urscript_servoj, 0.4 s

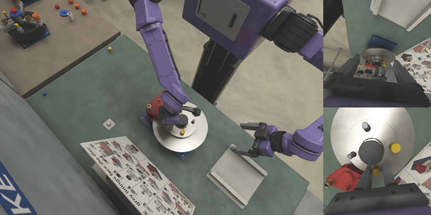R joints 104 -13 54 69 -40 -71 133, 473 112 131, 0 0 -100, 70 72 0, 32. L joints 123 117 51 123 -44 -89 -44, 355 351 198, 16 -62 -77, 97 25 0, 94. Torso joints 846. Base. Camera 735 280 888, -34 -28 -90, -71 70 5
servoj([1.8180, -0.2227, 0.9370, 1.2116, -0.6970, -1.2389, 2.3239]) # right
rq_move(169) # right
servoj([2.1516, 2.0493, 0.8853, 2.1462, -0.7681, -1.5464, -0.7685]) # left
rq_move(0) # left
set_torso([0.846])
set_base([0.000, 0.000, 0.0000])

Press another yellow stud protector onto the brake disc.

servoj([1.8526, -0.2143, 0.9512, 1.2266, -0.6705, -1.2605, 2.3284]) # right
rq_move(155) # right
servoj([2.1511, 2.0510, 0.8848, 2.1470, -0.7697, -1.5460, -0.7695]) # left
set_base([0.000, 0.000, 0.0001])
